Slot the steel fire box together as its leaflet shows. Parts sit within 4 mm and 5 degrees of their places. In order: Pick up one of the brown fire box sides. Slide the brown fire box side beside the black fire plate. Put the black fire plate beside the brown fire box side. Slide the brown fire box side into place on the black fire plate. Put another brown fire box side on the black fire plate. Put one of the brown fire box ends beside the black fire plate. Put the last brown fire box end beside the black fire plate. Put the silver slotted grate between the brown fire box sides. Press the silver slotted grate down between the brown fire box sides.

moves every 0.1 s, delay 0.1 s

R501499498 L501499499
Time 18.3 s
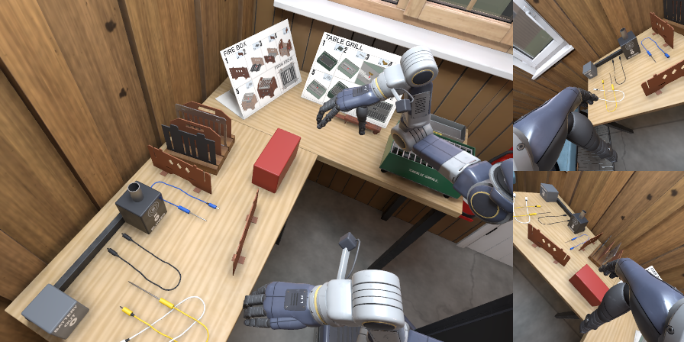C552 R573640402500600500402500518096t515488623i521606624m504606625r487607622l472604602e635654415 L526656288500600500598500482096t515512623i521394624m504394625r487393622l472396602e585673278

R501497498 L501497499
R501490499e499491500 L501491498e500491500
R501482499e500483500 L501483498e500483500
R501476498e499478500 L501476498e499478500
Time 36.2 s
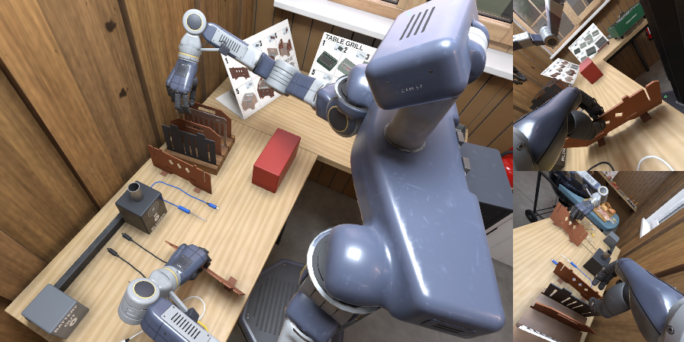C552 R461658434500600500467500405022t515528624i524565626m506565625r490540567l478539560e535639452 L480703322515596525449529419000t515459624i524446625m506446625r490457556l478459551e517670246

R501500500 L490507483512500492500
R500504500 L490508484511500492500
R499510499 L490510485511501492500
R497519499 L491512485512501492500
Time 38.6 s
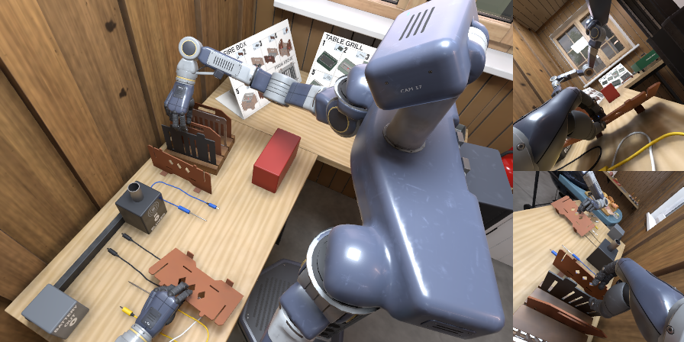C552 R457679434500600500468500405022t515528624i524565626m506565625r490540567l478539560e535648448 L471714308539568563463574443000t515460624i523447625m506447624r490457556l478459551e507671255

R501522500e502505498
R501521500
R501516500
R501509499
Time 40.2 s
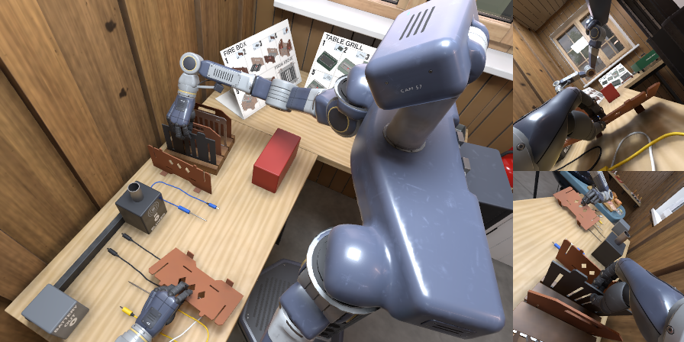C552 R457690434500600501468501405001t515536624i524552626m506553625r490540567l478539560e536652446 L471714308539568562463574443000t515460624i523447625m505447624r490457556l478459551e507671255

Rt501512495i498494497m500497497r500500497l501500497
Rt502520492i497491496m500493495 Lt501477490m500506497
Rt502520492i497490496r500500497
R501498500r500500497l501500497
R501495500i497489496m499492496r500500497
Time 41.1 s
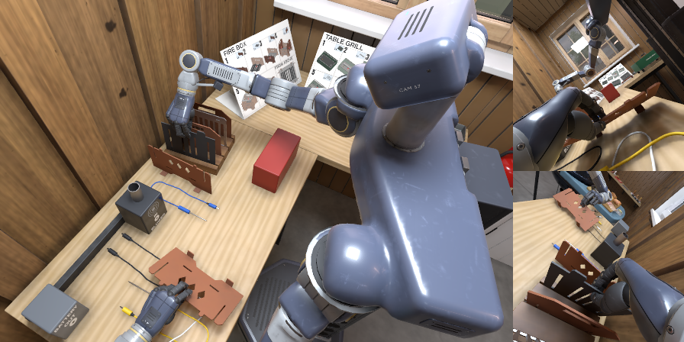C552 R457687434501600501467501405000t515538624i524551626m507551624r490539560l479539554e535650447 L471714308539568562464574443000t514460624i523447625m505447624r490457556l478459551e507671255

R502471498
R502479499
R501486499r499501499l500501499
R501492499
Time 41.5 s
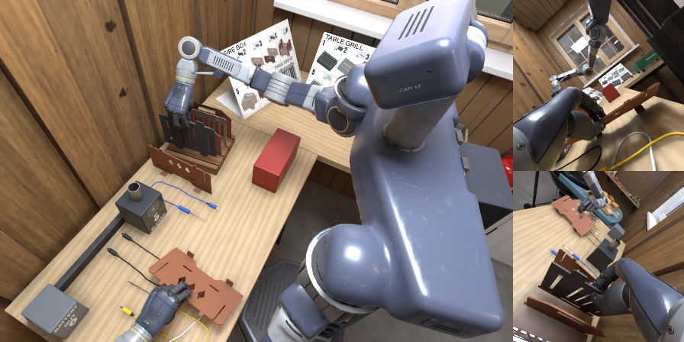C552 R457677434500600501467501405000t515538624i523551625m506552624r490540558l479539552e534647448 L471714308539568562464574443000t514460624i523447625m505447624r490457556l478459551e507671255

hold
Rr500502499l500501499
hold
R502496500
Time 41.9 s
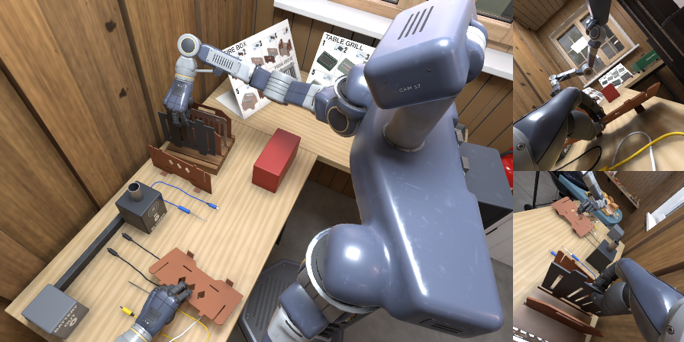C552 R457675434500600501468501405000t515538624i523551625m506552624r490542557l478541551e534646448 L471714308539568562464574443000t514460624i523447625m505447624r490457556l478459551e507671255

R502490500
R502482499
R502469498e495484505
R502460495e494480505 Le497498499
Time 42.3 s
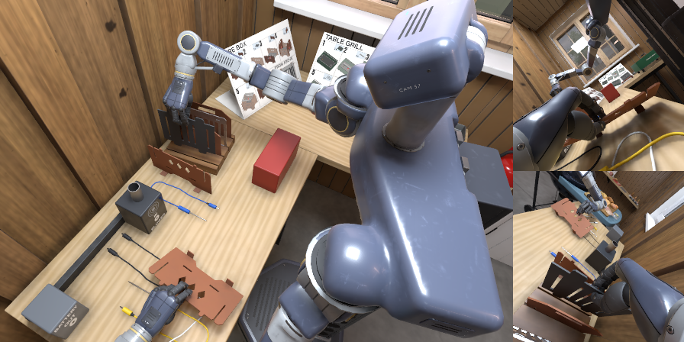C552 R457672434501600500467501405000t515538624i523551625m506552624r490543556l478541551e533645449 L471714308539568562464574443000t514460624i523447625m505447624r490457556l478459551e507671255

R504463485500501500500e495486502
R506471472499502500500e497496499
R508482461499502500500e499506497
R509488452499503501500e499511495
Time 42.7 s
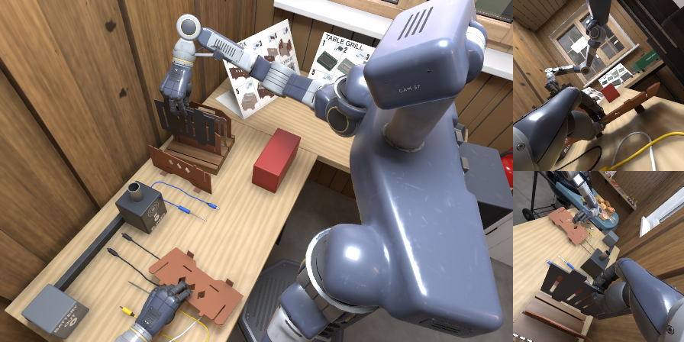C552 R458657426500600500466500406000t515538624i523551625m506552624r490543556l478541551e532641450 L471714308539568562463574443000t514460624i523447625m505447624r490457556l478459551e507671254

R510491449499503500500e498511493
R509491449499503500500e495508492
R509492449499503500500e493507492 Lm500506498
R508494450499503500500e491506491
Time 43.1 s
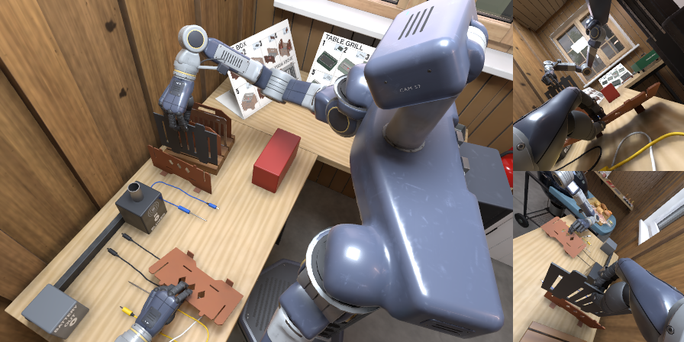C552 R462654406500600499462499408000t515538624i523551625m506552624r490543556l478541551e532644448 L471714308539568562463574443000t514460624i523447625m505447624r490457556l478459551e507670254

R508495450499503500500e490506490
R509498451499503500500e490505489
R510502452498503500500e490507488
R510505453498504501500e490508487
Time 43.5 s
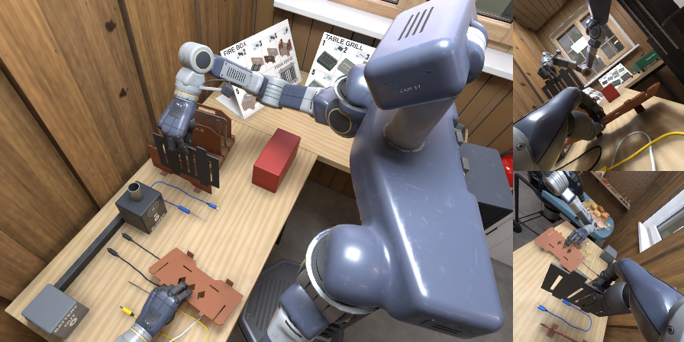C552 R466653384500600498458498409000t515538624i523551625m506552624r490543556l478541551e527647443 L471714308539568563464574443000t514460624i523447625m506447625r490457556l478459551e507670255

R510508454499503501500e490508486
R509510454499503500500e489507485
R508514455499503500500e490508484
R509517456499503501500e491510482 L501498500
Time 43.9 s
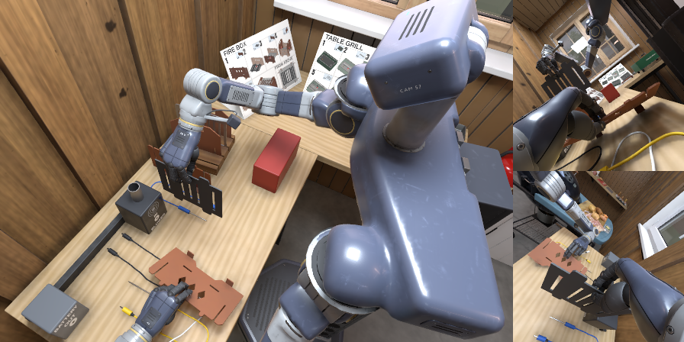C552 R470658363499600496453496412000t515538624i523551625m506552624r490543556l478541551e523650437 L471714308539568563463574443000t514460624i523447625m506447625r490457556l478459551e507670254

R509518456499503501500e491511481
R509519456499503501500e490510479
R509519456499503501500e490509478
R509519457499503501500e490508477
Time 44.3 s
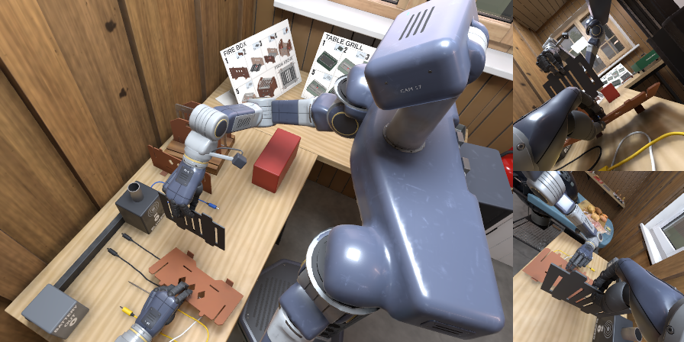C552 R474667343499600495449495414000t515538624i523551625m506552624r490543556l478541551e519655428 L471714308539568563463574443000t514460624i523447625m506447625r490457556l478459551e507670255

R508517458499503501500e490507476
R507515462499503500500e491506476
R506511472499502500500e494504482
R504506483e497503490
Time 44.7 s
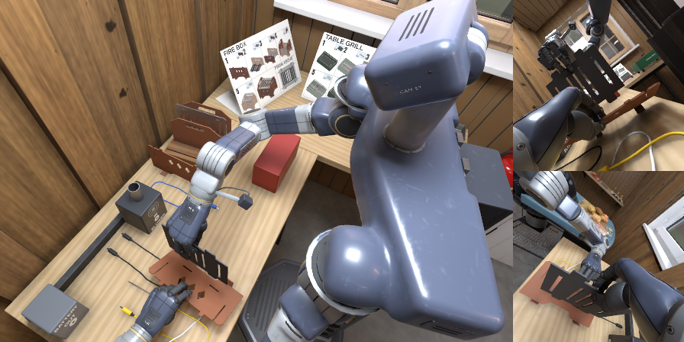C552 R477676324498600494445494417000t515538624i523551625m506552624r490543556l478541551e515658417 L471714308539568563464574443000t514460624i523447625m506446625r490457556l478459551e507670254

R503501493e499501496
hold
hold
hold
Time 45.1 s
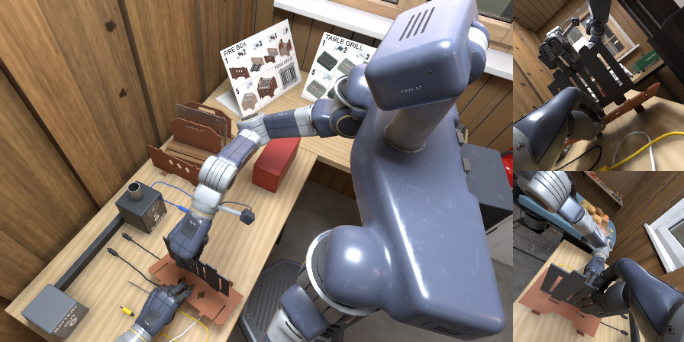C552 R478678319498600494445494417000t515538624i523551625m506552624r490543556l478541551e515659413 L471714308539568563464574443000t514460624i523447625m506447625r490457556l478459551e507670255

hold
hold
hold
R502498502
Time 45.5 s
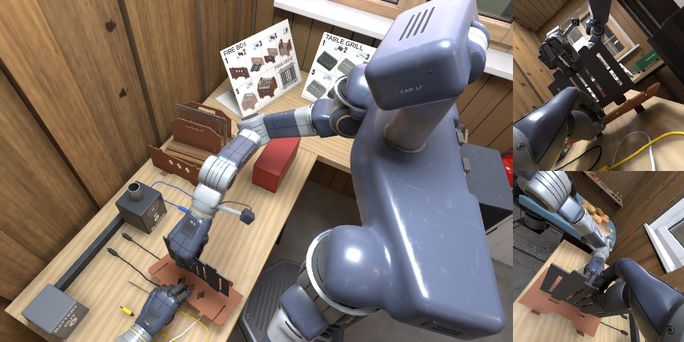C552 R478678319498600494445494417000t515538624i523551625m506552624r490543556l478541551e515659414 L471714308539568563464574443000t514460624i523447625m506447625r490457556l478459551e507670255

hold
hold
Lt502477489
hold
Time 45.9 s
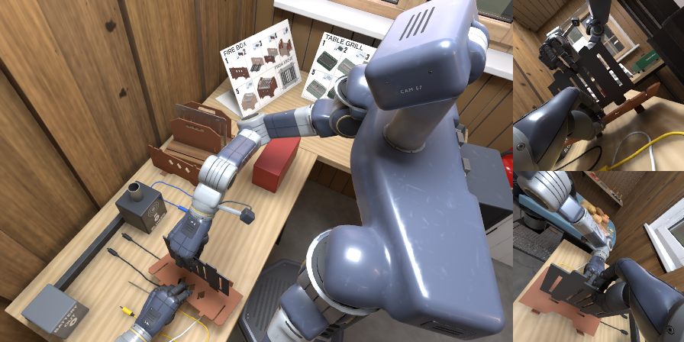C552 R478678320498600494445494417000t515538624i523551625m506552624r490543556l478541551e515659414 L471714308539568563464574443000t514460624i523447625m506447625r490457556l478459551e507670255

R501498501
R501500501500501500500
R501503501500502500500
R501505501500502500500
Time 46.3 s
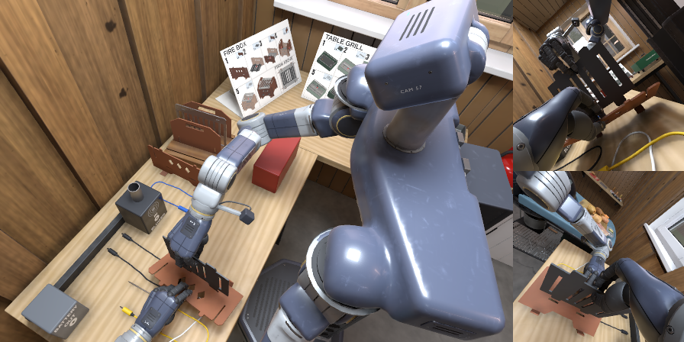C552 R478679320498600494444494418000t515538624i523551625m506552624r490543556l478541551e515660414 L471714308539568563464574443000t514460624i523447625m506446625r490457556l478459551e507670255

R501505500
R500502499
R500500498
R500499498
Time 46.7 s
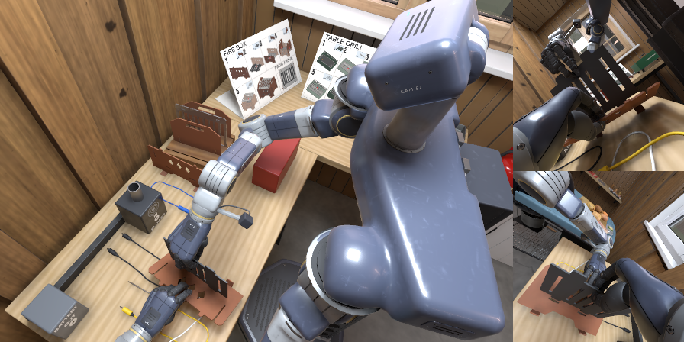C552 R478682319498600494443494418000t515538624i523551625m506552624r490543556l478541551e516661413 L471714308539568563464574443000t514460624i523447625m506446625r490457556l478459551e507670255

R501500499
hold
R502500501
R502501501
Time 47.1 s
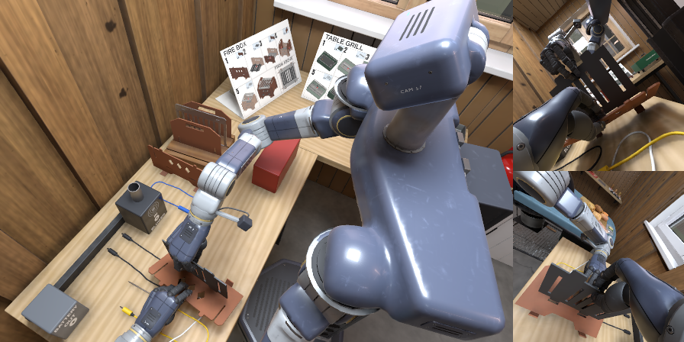C552 R477683319498600494443494418000t515538624i523551625m506552624r490543556l478541551e516661413 L471714308539568563464574443000t514460624i523447625m506446625r490457556l478459551e507670255

R503501502
R503500503499501501500
R504499505498501501500
R506499508498500501500
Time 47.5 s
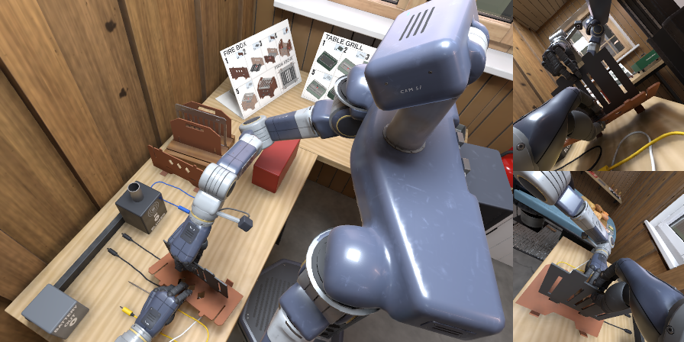C552 R477684319498600493442493419000t515539624i523551625m506552624r490543556l478541551e517662413 L471714308539568563464574443000t514460624i523447625m506446625r490457556l478459551e507670255

R507500508498499501500
R506500507498500502500t502518493i498490496l500501500
R506499506
R505498505499500501500e503501506
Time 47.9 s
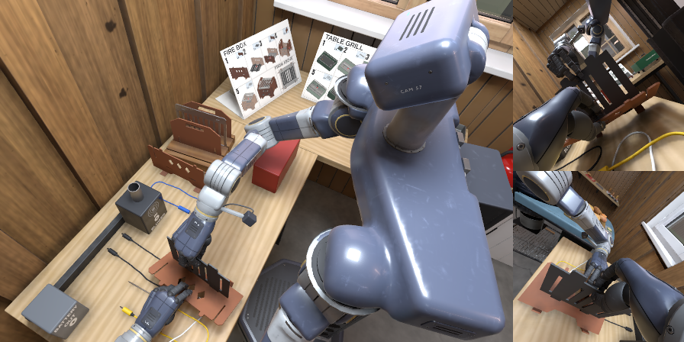C552 R479685322496599490442490419000t515538624i523551625m506552624r490543556l478541551e521665417 L471714308539568563464574443000t514460624i523447625m506446625r490457556l478459551e507670255

Re501499504
hold
hold
R502498501
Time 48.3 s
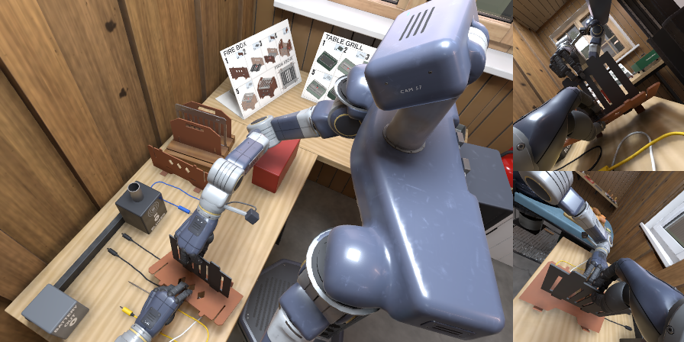C552 R480685323495599489443488419000t515538624i524551625m506552624r490543556l478542551e523666418 L471714308539568563464574443000t514460624i523447625m506446625r490457556l478459551e507670255

hold
hold
R503498502499500500500
R505500505497500501500
R506501507496500503500
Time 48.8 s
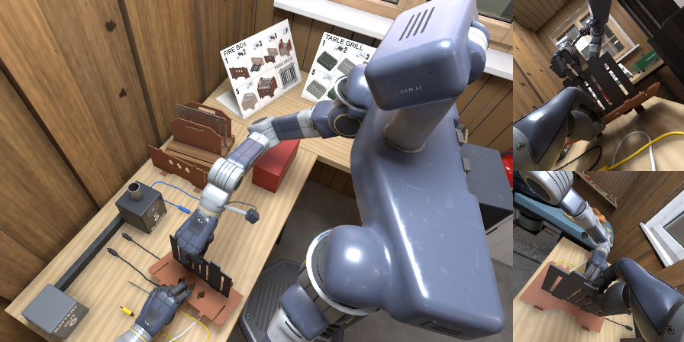C552 R480686323495599488443487419000t515538624i524551625m506552624r490543556l478542551e523666418 L471714308539568563464574443000t514460624i523447625m506446625r490457556l478459551e507670255

R509503510495500504500
R511504513493500504500
R512506515492500505500
R513507517492499506500e546518511
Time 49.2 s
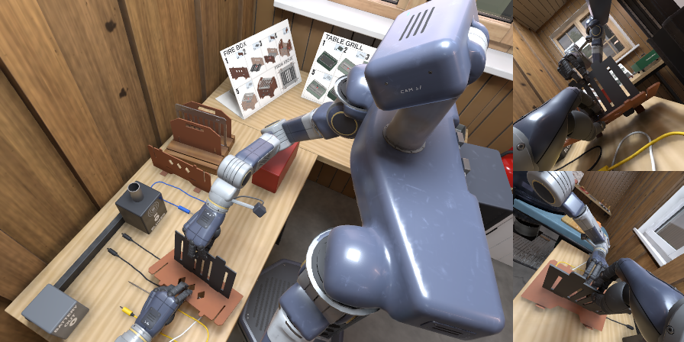C552 R483688328489597479443477421000t515538624i524551625m506552624r490543556l478542551e535673422 L471714308539568563464574443000t514460624i523447625m506446625r490457556l478459551e507670255

R514507517492499506500e547514510
R513508517492500506500e546510509
R512509516492500505500e542504511
R511509515492500505500e534496516
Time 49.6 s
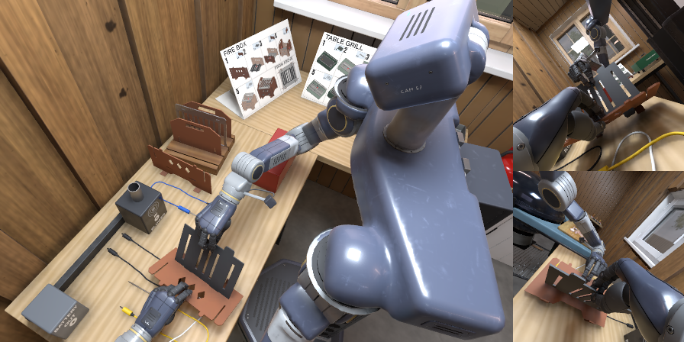C552 R487692335480592466447461425000t515538624i524550625m505551624r490543556l478542551e556680427 L471714308539568563464574443000t514460624i523447625m506447625r490457556l478459551e507670255

R511510514492499505500e527489522
R511512514492499505500e520483527
R510512513492500505500e511478529
R509511511493500504500e503476527
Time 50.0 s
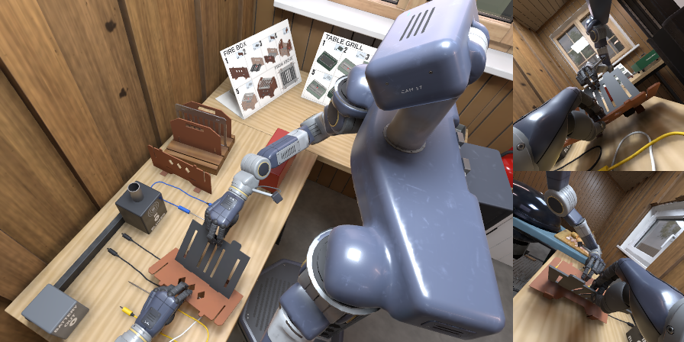C552 R491697340474585454451447431000t515537624i524550625m505551624r490543556l478542551e569676436 L471714308539568563464574443000t514460624i523447625m506447625r490457556l478459551e507670255

R508509510495500504500t503520492m500494497e502482519
R506507508496500503500e509495506
R504505505497500502500t502513495i498494497m500496498e512504496
Rt500503499i499499499m500499499
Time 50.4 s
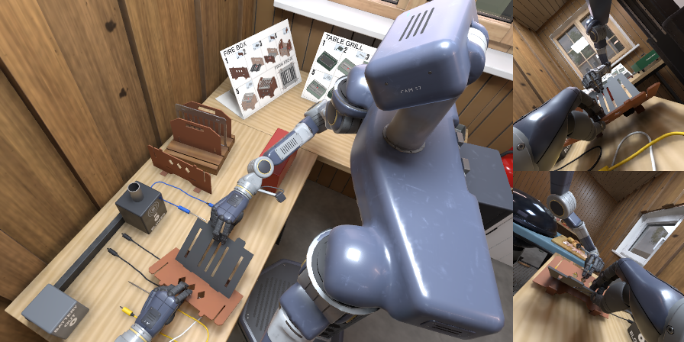C552 R493701344469580448453440435000t515537624i524550625m506551624r490543556l478542551e572669444 L471714308539568563463574443000t514460624i523447625m506446625r490457556l478459551e507670254

Rt500499500i500501500m500501500
Rt500498500i500503500m500503500
Rt500498499i501504500m500504500
Rt500497499i500507500m499506500r500500501l500500501
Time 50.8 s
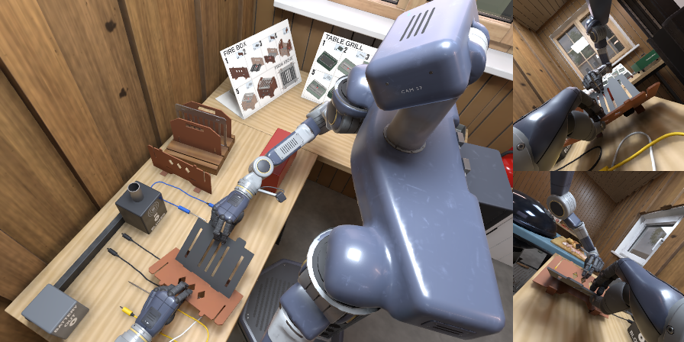C552 R494701344469579447454439436004t515533625i524551625m506552624r490543556l478542551e574670443 L471714308539568563463574443000t514460624i523447625m506446625r490457556l478459551e507670255

Ri500508500m500506501r500499502l501498503
Ri500506501r500498506l501497504
Rm501503501r500499504l500499503
Rt501502500l500500502 Lt503477490
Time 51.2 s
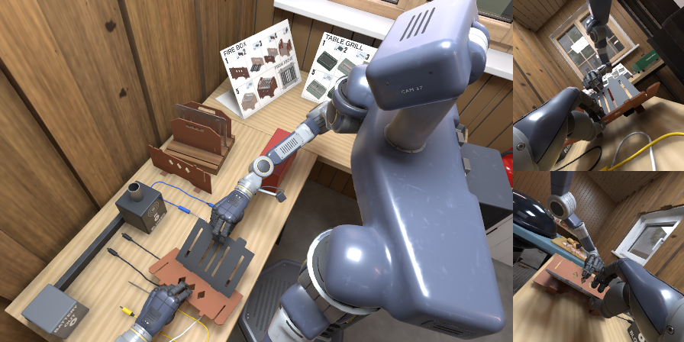C552 R494701344469579447454439436015t515529624i524560625m506559625r490541561l478540555e574670444 L471713308539568563463574443000t514460624i523447625m506446625r490457556l478459551e507670255

R502498501t501503500r500500502l500500502
R503495503
R505490507t501504500r500500502
R507483513r500500502l500500502
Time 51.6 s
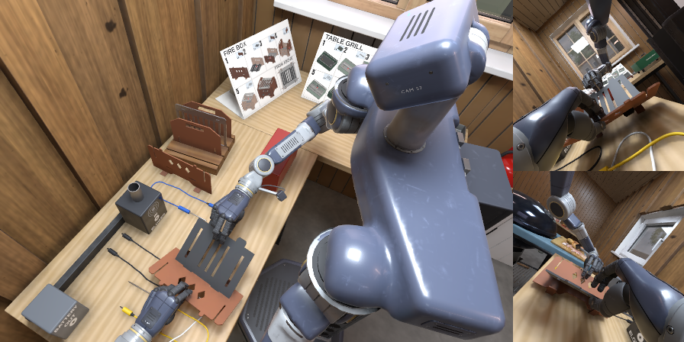C552 R494700345469579448454439435015t515529625i524560626m506560625r490541563l478540556e574669444 L471714308539568563463574443000t514460624i523447625m506446625r490457556l478459551e507670255

R505478519501500499500i499501500m500502501r500500502
R497478527504499498500r500500502
R487482534507498496500t499499500i500503500m500503500r500499502l501500502e486470522
R476485542510498494500t499498500m500502500e477468522 L502498500499500501500
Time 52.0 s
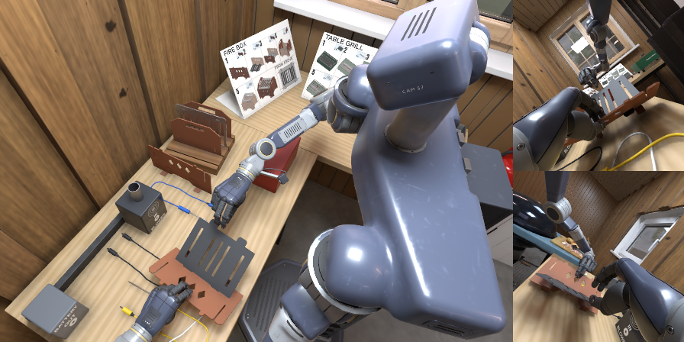C552 R494691355471582451453443432013t516533624i523561626m506561626r490541565l478540558e575661451 L471713308539568563463574443000t514460624i523446625m506446625r490457556l478459551e507670255

R468488546512497493500t499496500i500504500m500503500e472469518 L503496502497500502500
R465490548512497493500e470470514 L504494504495500503500
R465492549512497493500m500502500e469471510 L505492505494500504500
R466496549513497493500t500499500e468474506 L506491506493500505500
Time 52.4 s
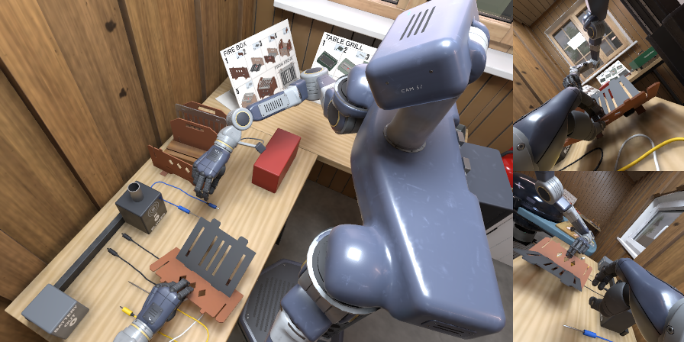C552 R479687376482592466451461422020t515529624i524565626m506564625r490540566l479539560e564647459 L472712309537572559461569439000t514460624i523446625m506446625r490457556l478459551e509671253

R466500548513497494500e468476502 L506491507493500505500
R466505548513498494500e466479499 L506492508493500505500
R466509547513498494500e465482495 L506492508493500505500m500508496
R467510545513497494500e463485491 L507493508493500505500
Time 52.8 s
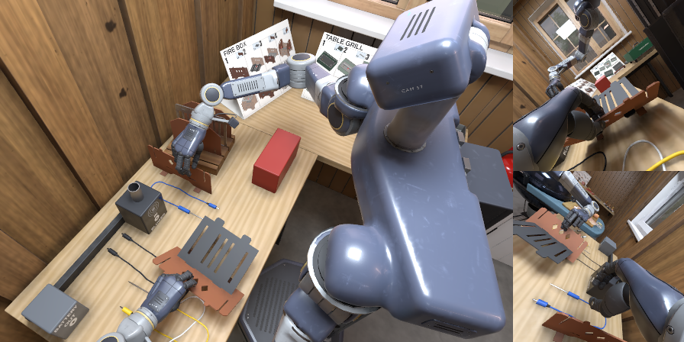C552 R463688398493598484452482414021t515529624i523565626m506565625r490540566l479539560e549636460 L474708313531581550456559432000t515459624i523446625m506446625r490457556l478459551e514671250

R471510541512497495500e465487489 L507493508493500505500
R479507529509499497500 L506494507494500505500
R488503517506499498500 L505495506495499504500
R496501508 L504496504496499503500
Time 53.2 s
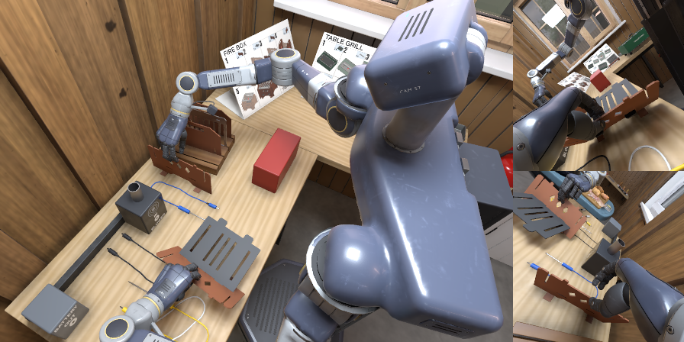C552 R451692414500600499455499411021t515529624i523565626m506565625r490540566l479539560e535631455 L476706316525588541453548426000t515458623i523445625m506445625r490457556l478459551e517672247

R500500502 L503498502
L501499499499500501500
Lt502480491i498511495
hold
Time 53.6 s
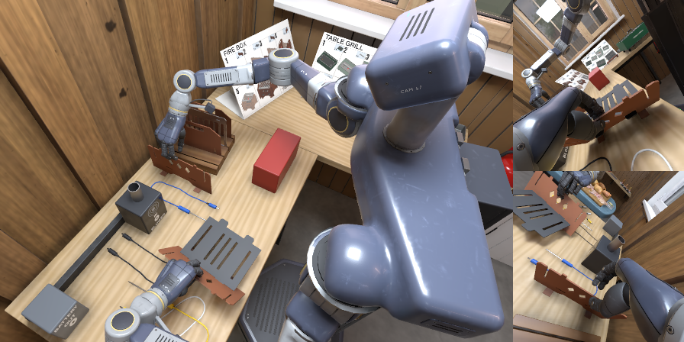C552 R451692415500600500455500411021t515529624i523565626m506565625r490540566l479539560e534631454 L477705317523589539452545425000t515458623i523445625m506445625r490457556l478459551e517672247

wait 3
R501499498
hold
R500499498
hold
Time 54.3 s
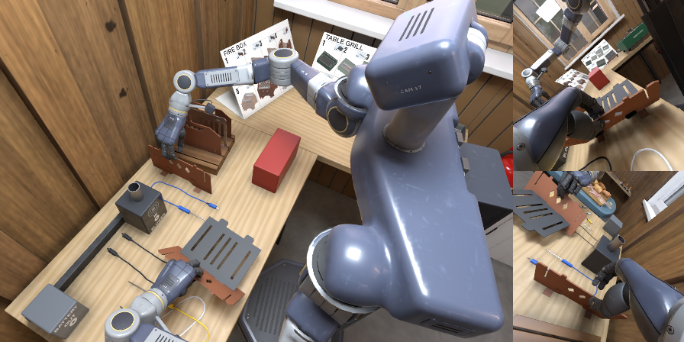C552 R451692415500600500455500411021t515529624i523565626m506565625r490540566l479539560e534631455 L477705317523589539452545425000t515458623i524445625m506445625r490457556l478459551e517672247

hold
R501502499
R501506499 Lt503480491m499510495
R501512499
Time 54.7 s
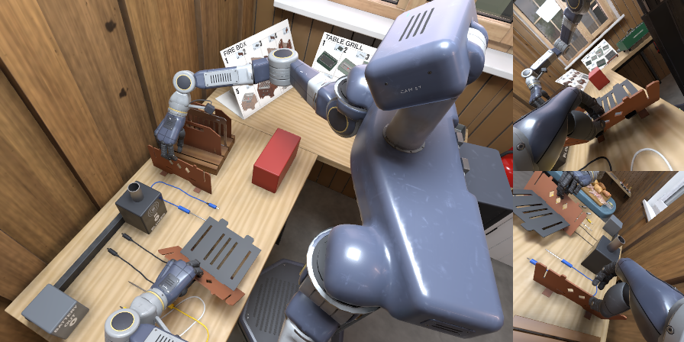C552 R450692415500600500455500411021t515529624i523565626m506565625r490540566l479539560e534631454 L477705317523589539452545425000t515458623i524445625m506445625r490457556l478459551e517672247

R501516500
R501518500
R501517499e497506496
R501512499
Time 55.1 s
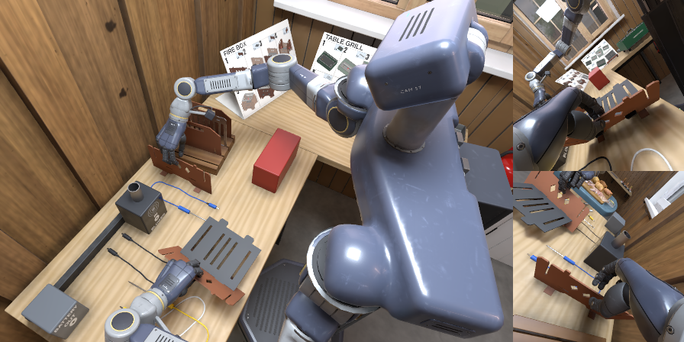C552 R450700415500600500455500411021t515529624i523565626m506565625r490540566l479539560e534635453 L477705317523589539452545425000t515458623i524445625m506445625r490457556l478459551e517672247

R501507499
R501503499
hold
Rt500505500i500495500m500496500
